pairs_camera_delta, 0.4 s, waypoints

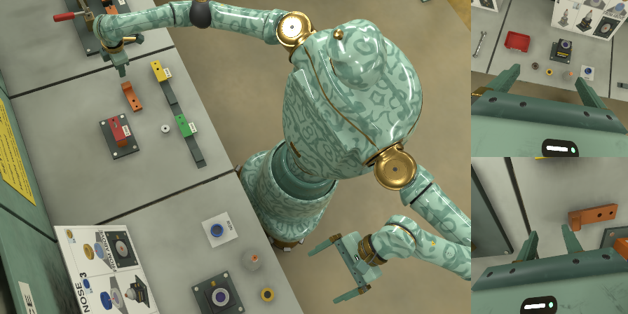R -399 -306 1492, -11 37 92, 51 82 -27, 48. L 217 283 1047, -65 54 53, -44 -84 33, 110. Base. Camera 1376, 11 -36 -93

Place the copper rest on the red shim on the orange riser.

R: position x=+28 y=+54 z=-13 rotation rx=+0.5 ry=+0.4 rz=+1.5 | L: position x=+0 y=+0 z=+0 | base forward=+0 left=+0 turn_left=+0.0
